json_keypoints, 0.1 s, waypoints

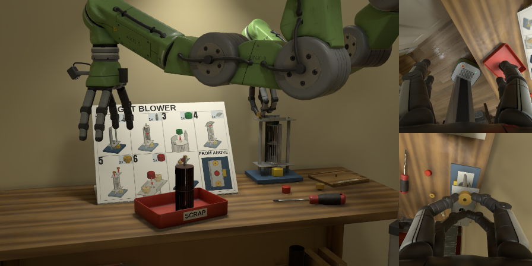R 588 -398 1081, -5 -13 -99, 93 -38 0, 19, tips 18 -18 146, 18 17 146, -18 6 142, -18 -4 141. L 516 280 1113, 0 0 -100, 45 -89 0, 126, tips 18 74 147, 18 -74 147, -18 -74 147, -18 74 147. Base. Camera -372 916 1298, 68 -71 -18, -72 -69 0
{"right": {"points": [595.0, -382.8, 1199.8, 570.5, -390.8, 1081.1, 606.4, -405.5, 1081.0], "thumb": [18.3, -18.0, 146.2], "index": [18.4, 16.7, 145.7], "middle": [-18.4, 5.8, 141.9], "ring": [-18.4, -4.2, 141.4]}, "left": {"points": [516.0, 280.5, 1233.1, 548.5, 214.8, 1113.2, 483.2, 345.5, 1112.9], "thumb": [18.4, 74.0, 146.6], "index": [18.4, -74.1, 146.5], "middle": [-18.4, -74.1, 146.5], "ring": [-18.4, 74.1, 146.5]}, "base": [0.0, 0.0, 0.000]}

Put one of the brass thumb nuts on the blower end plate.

{"right": {"points": [596.9, -383.4, 1200.0, 575.4, -383.4, 1081.3, 589.1, -403.1, 1081.2], "thumb": [18.4, 8.5, 133.2], "index": [18.4, -18.3, 125.9], "middle": [-18.4, -16.7, 128.3], "ring": [-18.4, 17.6, 127.7]}, "left": {"points": [516.3, 279.9, 1233.1, 548.7, 214.3, 1113.2, 483.5, 345.0, 1113.0]}, "base": [0.4, 0.1, -0.001]}
